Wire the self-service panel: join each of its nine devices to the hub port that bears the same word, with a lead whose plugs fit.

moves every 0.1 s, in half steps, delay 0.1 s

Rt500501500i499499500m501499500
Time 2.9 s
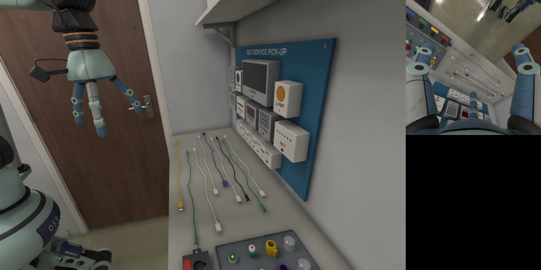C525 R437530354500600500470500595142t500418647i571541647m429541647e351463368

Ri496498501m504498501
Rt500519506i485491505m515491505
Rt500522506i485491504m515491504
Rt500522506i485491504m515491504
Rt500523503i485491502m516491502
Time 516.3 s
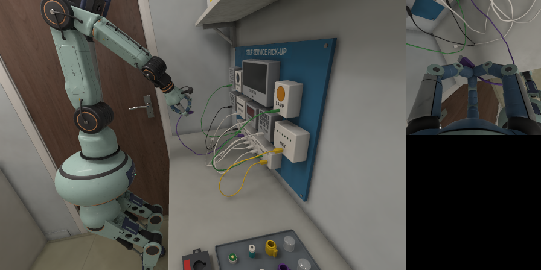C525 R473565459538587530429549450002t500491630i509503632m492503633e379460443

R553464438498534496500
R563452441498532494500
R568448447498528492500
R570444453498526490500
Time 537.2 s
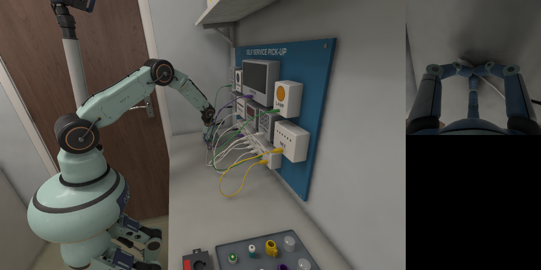C525 R499632517505593536488537408006t500490630i510506632m490506633e450515450

Rt500499501i497498498m503498498
Ri496498498m504498497
R500508500t500500501
R500506500502500500500
R498504500506500500500
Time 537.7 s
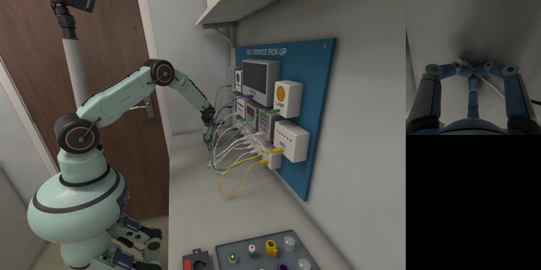C525 R499632517505593536488537408006t500489630i509505632m490505632e450515450

R498502500508500500500
R496498502510500498500
R492494506512500498500
R486492512514500498500
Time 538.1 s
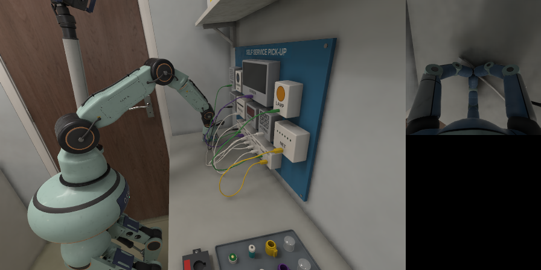C525 R498632518506590543488543410005t500489631i509505632m491505632e450514448

R480490520514500498500
R472486526512500498500t500501500m504499498
R462484528510500500500
R452484526506500500500
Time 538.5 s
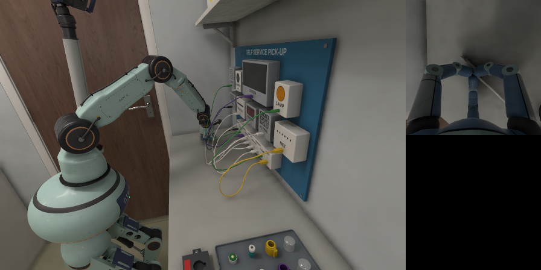C525 R493629523507586551489551415004t500489631i509505632m491504632e447510449

R450486520
R456488514i497498498
R466494508
R482498504
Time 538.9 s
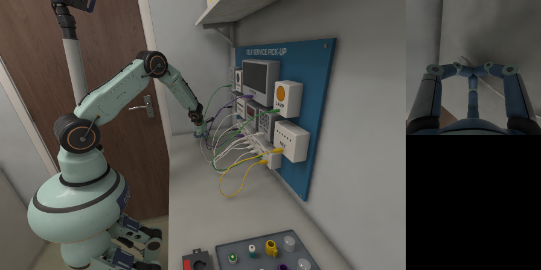C525 R483627526507585552489553416004t500490631i509504632m491504632e443506451

Ri496499498m504499498
hold
Rt500501500
hold
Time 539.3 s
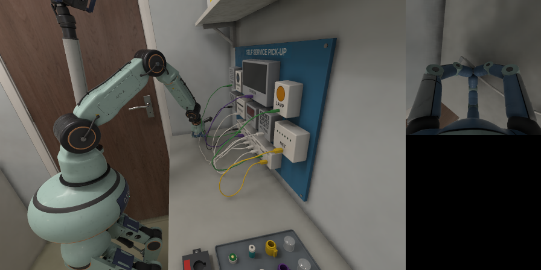C525 R481626527507585552489553416004t500490631i509504632m491504632e443506451

R496498498t500502500i495498497m505498497
R480494496498498502500
R460490490t500502499i494498496m506498496
R436480483496498504500
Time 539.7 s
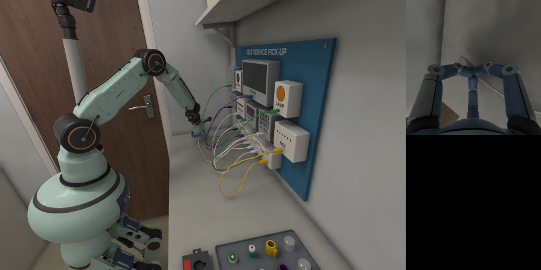C525 R478626526506585552489552415002t500491631i509504632m492504632e441503451

R422466473494498506500m506497496
R424454461496502504500t500501500
R434444449496510502500
R449436440496516498500
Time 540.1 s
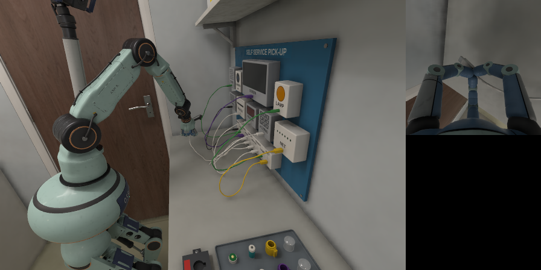C525 R463617519504587549487549414002t500492630i509504632m492504632e432489445

R463430438498520496500
R484428442500524494500
R500424446502526492500
R520438452498522484500
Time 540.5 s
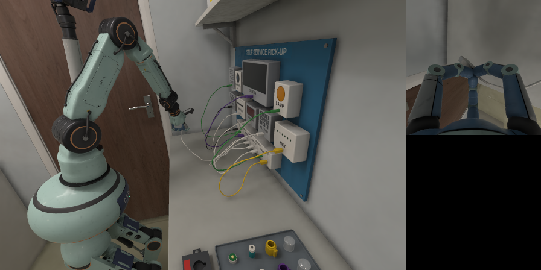C525 R457601506516587548475550417002t500492630i509504632m492504632e420474431

R538450460494520478500
R542442464498524482500
R536428462502528486500
R530424456504532490500
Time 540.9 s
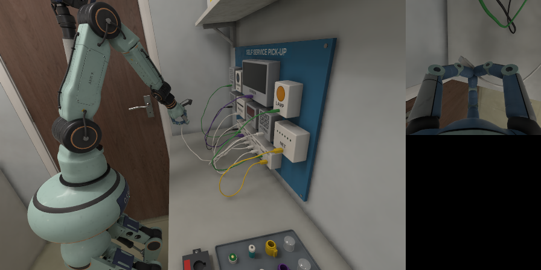C525 R465587497535583543468554422002t500492630i509504632m492503632e412468420

R524436452502536494500
R520454450498536498500
R514470450494534502500
R522474460494536504500
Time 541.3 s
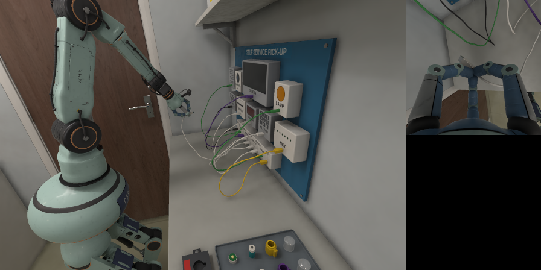C525 R471574486548582533451556433002t500492630i509504632m492503632e406464411

R536470472498536504500
R550456488502534502500
R562440499506532502500
R566430507510532500500
